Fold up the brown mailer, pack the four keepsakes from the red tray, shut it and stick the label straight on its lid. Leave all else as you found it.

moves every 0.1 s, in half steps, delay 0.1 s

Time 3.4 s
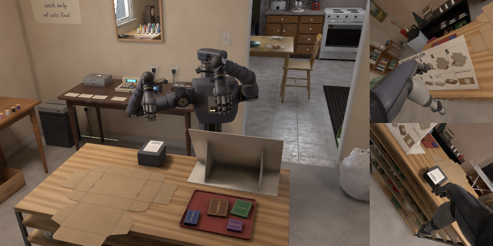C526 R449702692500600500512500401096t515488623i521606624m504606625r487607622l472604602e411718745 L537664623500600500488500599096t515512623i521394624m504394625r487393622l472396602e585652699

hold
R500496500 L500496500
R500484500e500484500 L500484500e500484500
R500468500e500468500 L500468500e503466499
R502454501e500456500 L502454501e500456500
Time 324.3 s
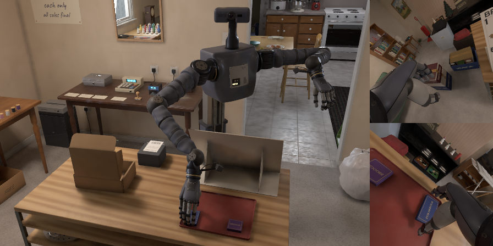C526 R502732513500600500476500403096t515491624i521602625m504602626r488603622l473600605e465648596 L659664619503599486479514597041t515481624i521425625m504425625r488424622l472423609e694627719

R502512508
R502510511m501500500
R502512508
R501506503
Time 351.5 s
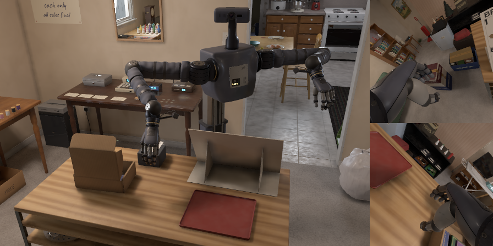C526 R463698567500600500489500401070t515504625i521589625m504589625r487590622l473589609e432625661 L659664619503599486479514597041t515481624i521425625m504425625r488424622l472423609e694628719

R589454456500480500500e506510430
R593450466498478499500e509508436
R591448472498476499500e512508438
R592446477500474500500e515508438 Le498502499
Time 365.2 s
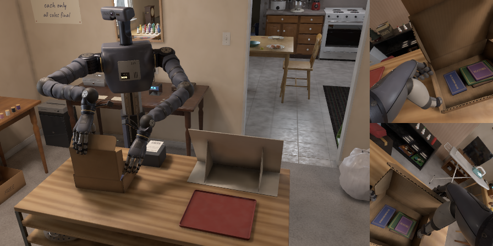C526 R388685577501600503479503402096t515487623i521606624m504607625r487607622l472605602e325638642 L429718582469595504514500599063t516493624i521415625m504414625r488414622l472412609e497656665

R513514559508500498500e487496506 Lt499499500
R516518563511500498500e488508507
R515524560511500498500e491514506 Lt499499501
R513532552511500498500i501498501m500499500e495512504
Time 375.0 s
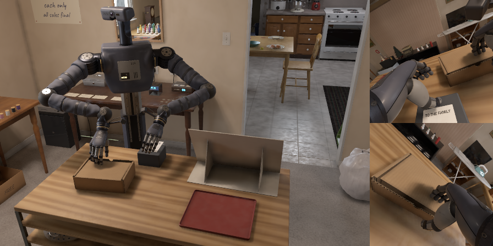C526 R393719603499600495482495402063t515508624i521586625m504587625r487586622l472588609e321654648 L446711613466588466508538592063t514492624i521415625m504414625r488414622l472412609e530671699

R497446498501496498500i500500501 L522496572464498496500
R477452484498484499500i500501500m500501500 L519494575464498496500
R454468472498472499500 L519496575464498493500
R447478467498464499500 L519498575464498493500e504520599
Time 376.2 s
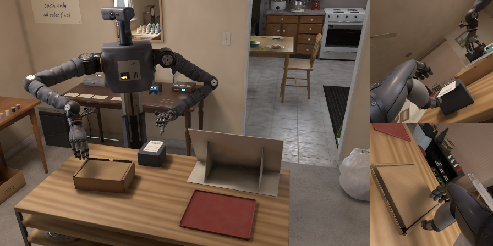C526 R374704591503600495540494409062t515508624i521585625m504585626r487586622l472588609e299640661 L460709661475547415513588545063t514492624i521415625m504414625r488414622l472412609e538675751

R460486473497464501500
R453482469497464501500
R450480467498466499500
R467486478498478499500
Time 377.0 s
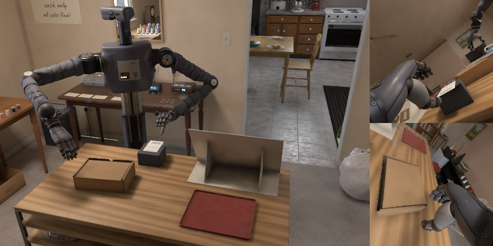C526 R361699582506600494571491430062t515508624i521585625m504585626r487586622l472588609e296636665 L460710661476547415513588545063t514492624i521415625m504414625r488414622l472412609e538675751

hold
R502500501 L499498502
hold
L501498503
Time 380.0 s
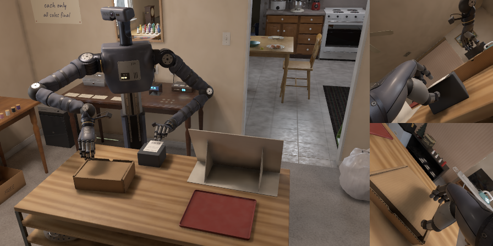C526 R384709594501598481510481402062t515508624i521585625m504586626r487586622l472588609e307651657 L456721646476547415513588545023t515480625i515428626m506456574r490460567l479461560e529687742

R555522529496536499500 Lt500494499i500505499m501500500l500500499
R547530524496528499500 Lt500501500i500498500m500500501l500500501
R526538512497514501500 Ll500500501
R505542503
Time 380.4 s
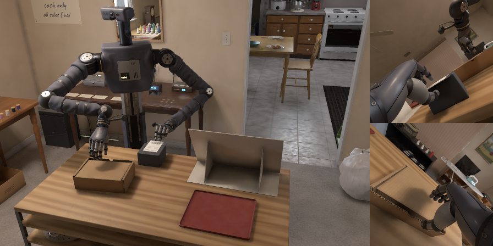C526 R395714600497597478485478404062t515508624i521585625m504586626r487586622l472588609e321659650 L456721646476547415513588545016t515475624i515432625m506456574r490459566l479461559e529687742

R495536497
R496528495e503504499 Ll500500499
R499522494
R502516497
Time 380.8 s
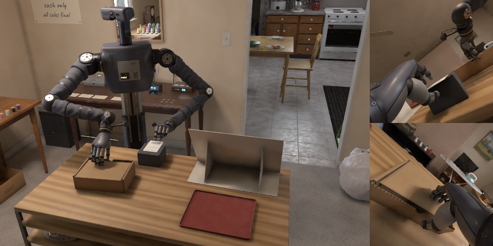C526 R395721599496597477483477404062t515508624i521585625m504585625r487586622l472588609e323663650 L456721646476547415513588545019t515477624i516429625m506456574r490459566l478461560e529687742

R501516498m500501501
Rm500501501
hold
Rm501502502
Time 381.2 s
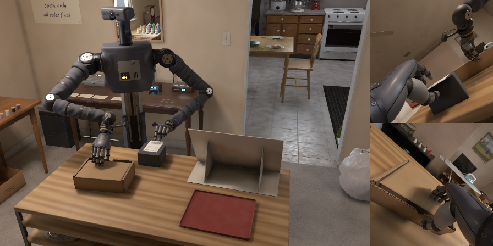C526 R395721599496597476483475405062t515508624i521585625m504584624r487586622l472588609e324663650 L456720646476547415513588545019t515477624i516429625m506456574r490459566l478461559e529687742

hold
hold
Rm501503503 L502504494
hold
hold
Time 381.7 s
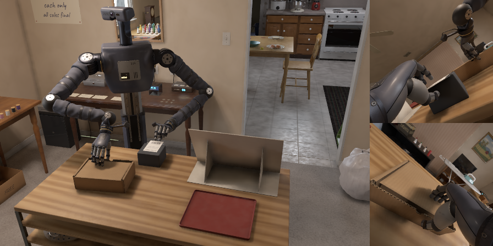C526 R395721599496597475483475405062t515508624i521585625m504585625r487586622l472588609e324663650 L456721646476547415513588545019t515477624i516429625m506456574r490459566l478461559e529687742

hold
Rt500504500i500495500m501497501r500496500l500497500
Rt500512500i500487500m500488501r500488500l500489500
Ri500488500m500488500r500488500l500490500
Rt500501500i500489500m500488500r500489500l500491499
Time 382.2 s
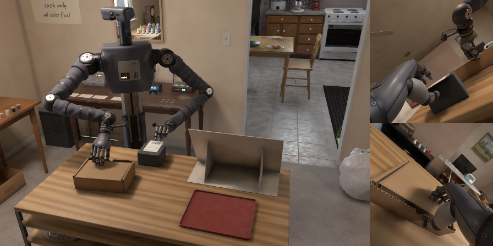C526 R395721599496597475483475405053t515512625i521579625m503582626r487578622l472580610e324663650 L456721646476547415513588545019t515477624i516429625m506456574r490459566l478461559e529687742

Rt500499500i500495500m501488500l500497499
Ri500494500l500496500
Ri500494499m501493499
Rt501501500i500494500m501493499
hold
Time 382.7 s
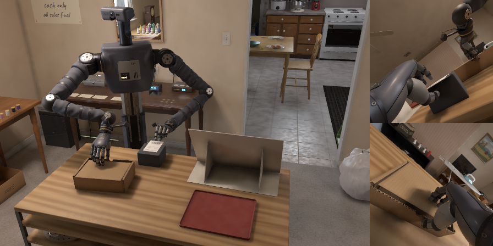C526 R395720598496597475483474405053t514509625i521575626m503580626r487570622l473573609e324663650 L456721646476547415513588545019t515477624i516429625m506456574r490459566l478461559e529687742

R499514512
R500508514m500494499
R501498517
R502486518m500495500
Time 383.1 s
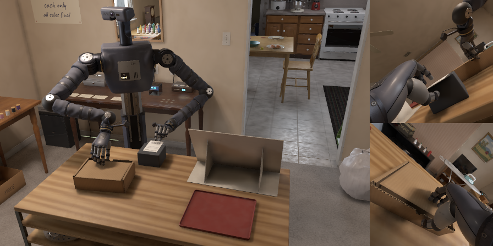C526 R395720599496597475483475405051t515510625i521576626m504576625r487570622l473572609e323663650 L456721646476547415513588545019t515477624i516429625m506456574r490459566l478461559e529687742

R501466513t500503500i500496499m500501500
R499452504t501517498i500492498m500497499
R499466502t502530494i500486496m500493498
R500486500t500505500i500502500m500497500
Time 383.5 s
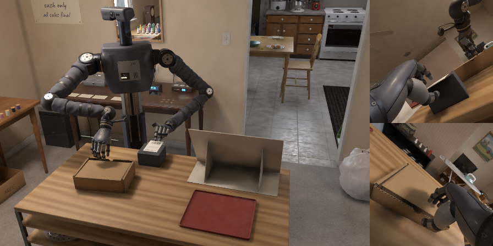C526 R395714602496597477483477404039t515516624i521568625m504572625r487570622l473572609e322661650 L456721646476547415513588545019t515477624i516429625m506456574r490459566l478461559e529687742

Rt499500501i500504501
Rt499493502i500508502
Rm500501501
hold
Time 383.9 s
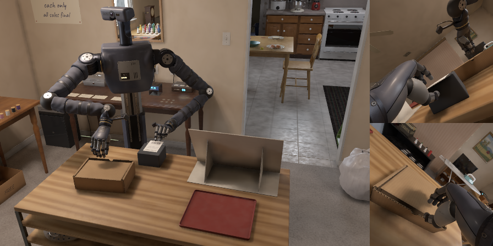C526 R395712602496597478483477404027t515526624i521567625m504569625r487570622l473572609e322660650 L456721646476547415513588545019t515477624i516429625m506456574r490459566l478461559e529687742

Lt500495500i499504500
hold
Lt500495500i500504500
Lt500496500i500504500
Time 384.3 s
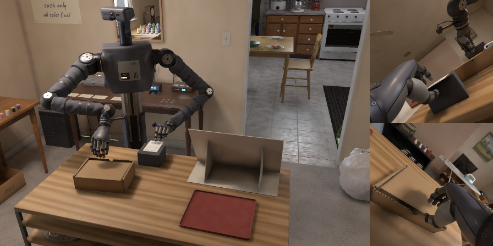C526 R395712602496597478483477404029t515525624i521569625m504570625r487570622l473572609e322660650 L456721646476547415513588545014t515473624i515432625m506456574r490459566l478461559e529687742

Lt500496500i500504500
Lt500496500i500504500
Lt500496500i501505500
Lt500496500i501505500
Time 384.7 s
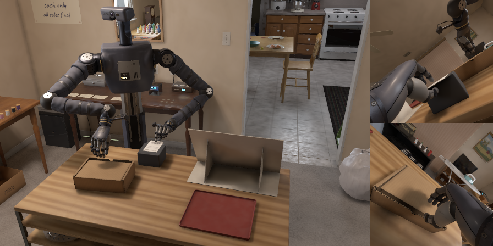C526 R395713602496597478483477404029t515525624i521569625m504570625r487570622l473572609e322660650 L456721646476547415513588545007t515468624i515437625m506456574r490459566l478461559e529687742

Lt499496500i500505500
Lt500496500i500505500
Lt500496500i500505500
Lt500496500i501505500
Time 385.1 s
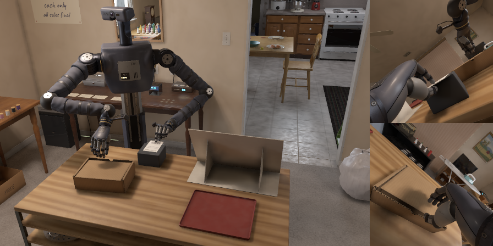C526 R395713602496597478483477404029t515525624i521569625m504570625r487570622l473572609e322660650 L456721646476547415513588545000t515463624i516443626m506456574r490459566l478461559e529687742

Lt500496500i500503500
Lt500495500i500500499
Lt500496498i501506498
Lt501489496i502514495m500500497r500500498l501500498
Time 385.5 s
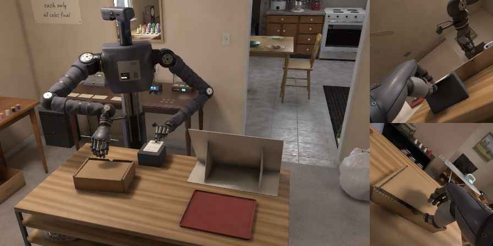C526 R395712602496597478483477404029t515525624i521569625m504570625r487570622l473572609e322660650 L456721646476547415513588545000t515460625i516444626m506456574r490459566l478461559e529687742

Lt502484493i504522492r500500497
Lt502482493i504522491m500500497r500500497l501499497
Lm500500497r500500497
R485496490502492501500t500504501i500495500m500495500r500494500l500495500 L500500500i504520491m500500497r500500497l501500498
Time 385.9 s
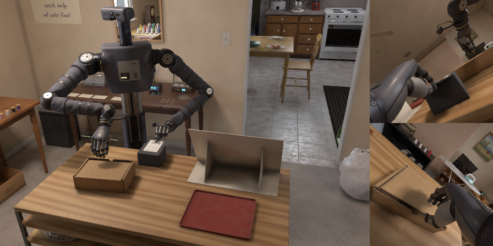C526 R395712602496597478483477404029t515525624i521569625m504570625r487570622l473572609e322660650 L456720646476546415513589545000t515459624i516447626m506456571r490459562l479460556e529687742

R461486476504478501500e445464518 L498492499m500500497r500500497l500500498
R446478469504466501500t500504500i500495500m500494500r500494499l500495500e428450529 L498482499m500500497l500500498
R450480471504462501500t500505500i500495500m500494500r500494499l500495500 L498474499m500500497r500499497l500500498
R458482477506462502500t500505500i500495500m500494500r500495500l500494500 L497464501
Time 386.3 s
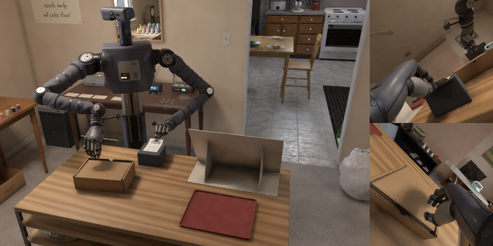C526 R387710597499598480501480402019t515529625i521563625m504564626r487563622l473567609e313654653 L456718645476547415513588545000t515457624i516447625m506456567r490459559l479460554e530687742

R461484479506464502500t500505500i500495500m500494500r500496500l500494500 L498454499m500500497r500499498l500499498
R464484478504464501500t500505500i500494500m500494500r500495500l500494500 L499442497
R464486478504464501500t499505500i500494500m500494500r500495500l500494500 L497432493
R462486477506464502500t499505500i500494500m500494500r500495500l500494500 L497420493t502485493m500499499r499499499l500499499
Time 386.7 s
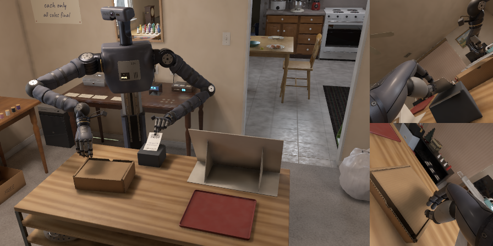C526 R380706593502599484527484405005t516535625i521556626m504556626r487557622l472559610e302646660 L456707645476547415513588545000t515457623i516448625m506456564r490458557l478459552e532684743

R462486477506464502500t500506500i500495500r500495500l500495500 L498412499
R461484479506462502500m500499499 L501428503
R460484478504462501500t501510496i500493497m501497498 L501464503
R454482472504464501500t502516494i499490496m501495498 L500490500
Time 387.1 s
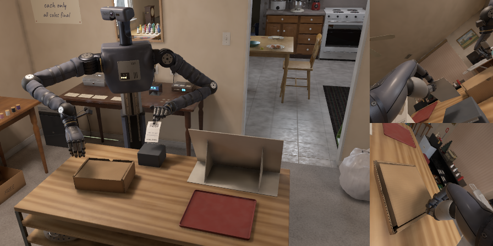C526 R371703588505599490552489416000t515541625i521552626m504551625r487551622l472553610e297640664 L456692645476547415513588545000t515457623i517448625m506455563r490458556l478458551e535680743

R447480464506466502500t504530484i498482492m501491496
R453480469504470501500t505533482i498481490m500491495e502488497
R477488484t505531483e502492497 Le502498494
Rt505529484
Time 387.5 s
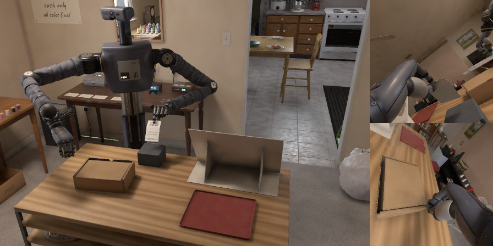C526 R362699582506600494570491429000t514547622i521551626m503549624r487551622l473553610e296636664 L455691644476547415513588545000t515457623i517448625m506455563r490458556l478458551e536679743

Rt505523488i498483492m502494497
Rm502495497
Rm502494497
R500502500t504522488
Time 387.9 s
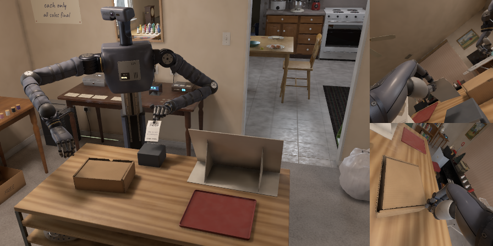C526 R362699582506600494570491429000t514550621i524549625m503549624r487551622l473553610e296636664 L456691644476547415513588545000t515457623i517448625m506455563r490458556l478458551e536679742

Rt505522487i495485493 L499500502
hold
hold
Rt504520489i496486493
Rt504519489
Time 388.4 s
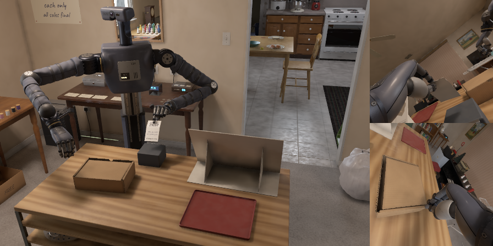C526 R362700582506600494570491429000t514551621i523549625m504550625r487551622l473553610e296636664 L456691645476547415513588545000t515457623i517448625m506455563r490458556l478458551e536679742

hold
Rt504520489
Rt505521488i496486493 Lt503485494r500499499
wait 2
Rt505521488i497485493m501492496
hold
Rt505520489i497485493
Rt505517491i497487494m501493497
hold
Rt504515492i496490495m502494497
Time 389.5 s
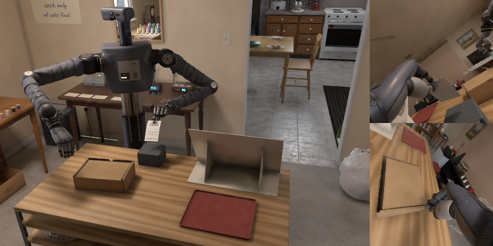C526 R362700582506600494570491429000t514551621i524547625m503549625r487551622l473553610e296636664 L455691645476547415513588545000t515457623i517448625m506455563r490457556l478458551e536679742

Rt501498501i495500500m501500500
Rt503514493i495492496m501496498
Rt504517491i496487494m501494497
Rt504514493i498487494m501494497
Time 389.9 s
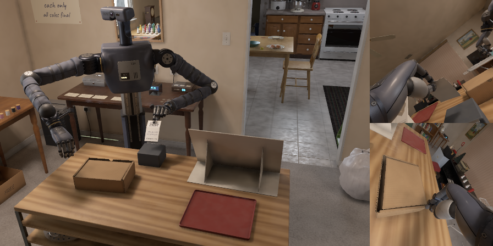C526 R362700582506600494570491429000t514555619i521549625m504548625r487551622l473553610e296636664 L455691645476547415513588545000t515457623i517448625m506455563r490457556l478458551e536679742

Rt504511494i498489494m501495497
Rt503509495i497490495
Rt503512493i497489495
Rt504517490i497485493m501493496
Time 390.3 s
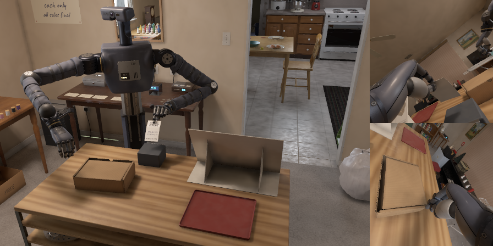C526 R362700582506600494570491429000t515556619i522548624m504549624r487551622l473553610e296636664 L455691645476547415513588545000t515457623i517448625m506455563r490457556l478458551e536679742

Rt504516490i497486493
Rt504514491
Rt504515491
Rt504518489i497485492
Rm500492496 L495500497500498500500
L467502471
L438506442500498500500
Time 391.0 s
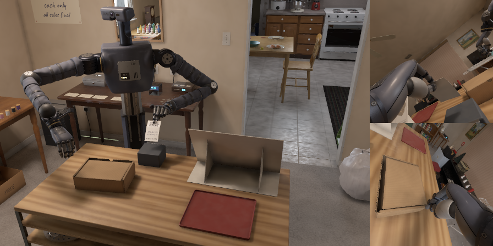C526 R362700582506600494570491429000t514557619i522547624m504549624r487551622l473553610e296636664 L455691644476547415513588545000t515457623i517448625m506455563r490457556l478458551e536680742

Rt505516491i497487494m501494496 L428506428500498500500
Rt505515491 L428506428501498498500e432556426
Rt504514492i497488495m502494497 L431506430501496498500e430544425
Rt504512493i497489495m502495498 L432506433500496500500e428538428
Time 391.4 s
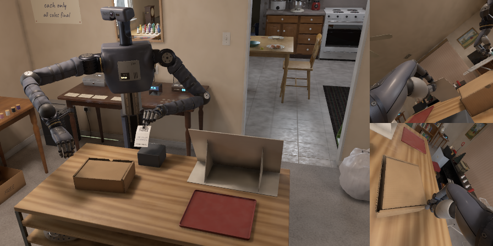C526 R362700582506600494570491429000t514557619i523547624m503548624r487551622l473553610e296636664 L441693631478547415512588545000t515457623i517448625m506455563r490457556l478458551e522694729

Rt503511494i496490495 L430506432500496500500t504485494i504519491e423532432
Rt503510494m500495497 L427508430500496500500e418524431
Rt504512494i499487494 L427506430500496500500
Rt505513492i500486493m501493496 L430506432500496500500
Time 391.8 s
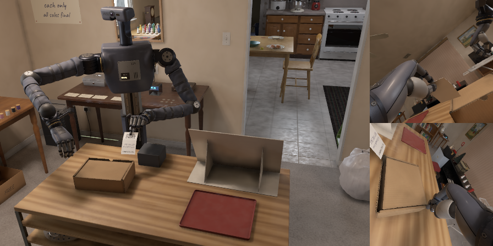C526 R362699582506600494570491429000t513557619i519549625m503549625r487551622l473553610e296636664 L426694616480547414510588546000t515458623i517448625m506455563r490457556l478458551e505700714

Rt506514492i500486493 L430506432500496500500
L428506431500496500500e416496439
Rt505515491i498487494 L428506431500496500500e417488440
Ri497488494 L428506431e415482443
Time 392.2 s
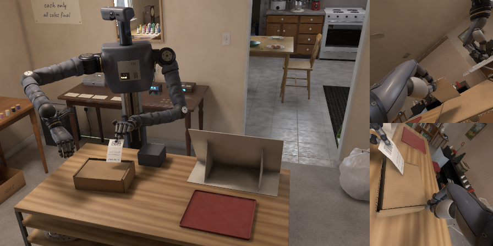C526 R362700582506600494570491429000t514557618i522546623m503548624r487551622l473553610e296636664 L411695601483547413509588546000t515458623i517448625m506455563r490457556l478458551e487702701

Rt505514492 L426508431502498501500e421468435
Rt505513493i498488494 L432510436e435450425
Rt505513492 L461526462500498500500e468456443
Rt504513493 L492546494e499474468
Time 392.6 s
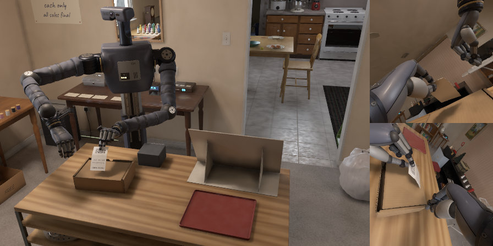C526 R362700582506600494570491429000t514557618i522546624m503548624r487551622l473553610e296636664 L395697586484547413508588546000t515458623i517448625m506455563r490457556l478458551e470695687

Ri497490495 L509554523506500499500e522488486
L511548534508500498500e524498499
Rt505511493m502495497 L508544534508500498500e517510511
Rm502494497 L504544529511500498500e511514517
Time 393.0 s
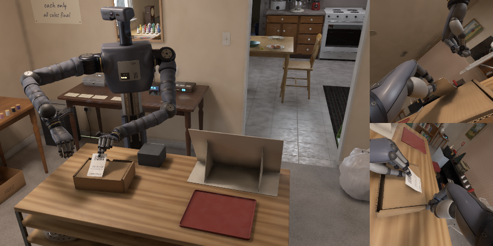C526 R362700582506600494570491429000t512558618i519547624m502549624r487551622l473553610e296636664 L395707589485549414508587548000t516458623i517448625m506455563r490457556l478458551e472691683

Rt507516491i500487494m502492496 L503538521511500498500
Rt506517490i500487494 L504530515508500498500
Rt506515491i499488494m502493496 L504520508506500499500
Rt505510495i498490495m502495497
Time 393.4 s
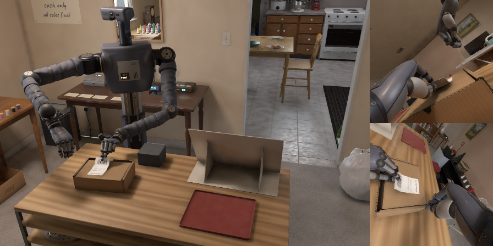C526 R362700582506600494570491429000t513558618i521546624m503548624r487551622l473553610e296636664 L395715594486555418510583554000t516458623i517448625m506455563r490457556l478458551e474694686

Rt504510494
Rt504513493m501494497
Rt503513492
hold
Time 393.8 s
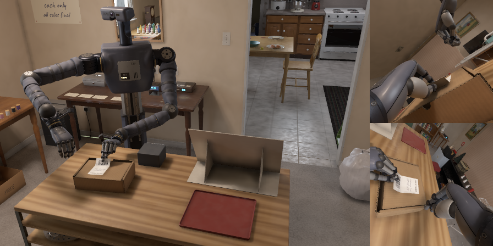C526 R362700582506600494570491429000t516558618i524544623m504548624r487551622l473553610e296636664 L396716594486556418510583555000t516458623i517448625m506455563r490457556l478458551e474694687

Rt503511493i495492496
hold
Rt503512493
Rt504513492i496489494m500494496
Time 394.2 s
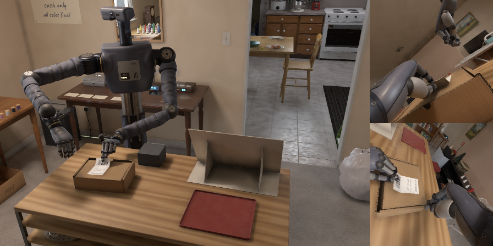C526 R362700582506600494570491429000t515558618i523546624m504548624r487551622l473553610e296636664 L396716594486556418510583555000t516458623i517448625m506455563r490457556l478458551e474694687

hold
Rt504513492
Rt504514491i496490495m501494497
Rt504515491
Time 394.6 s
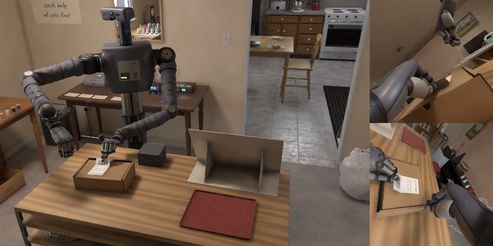C526 R362700582506600494570491429000t514559617i523543622m503548624r487551622l473553610e296636664 L396716594486556418510583555000t516458623i517448625m506455563r490457556l478458551e474694687

Rt505514491 L500500500499498502500
Rt505511493 L499498497499496504500
Rt505510494i498490495m502494497 L498498496501494506500
L499498497503494507500e492496494
